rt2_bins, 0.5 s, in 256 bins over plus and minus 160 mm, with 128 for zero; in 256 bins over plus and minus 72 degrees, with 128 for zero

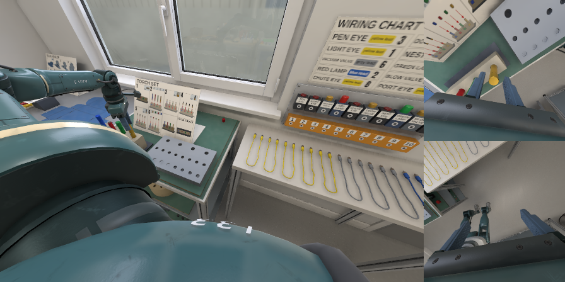R 380 -336 499, 0 0 -100, 0 -100 0, 110. L 272 682 178, -1 0 -100, -59 -80 1, 40. Base. Head 38 44. Camera 94 50 582, 57 44 -70, 61 -79 0

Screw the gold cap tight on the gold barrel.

0 128 128 128 128 128 128 0 127 130 126 128 128 128 218 128 128 128 128 128
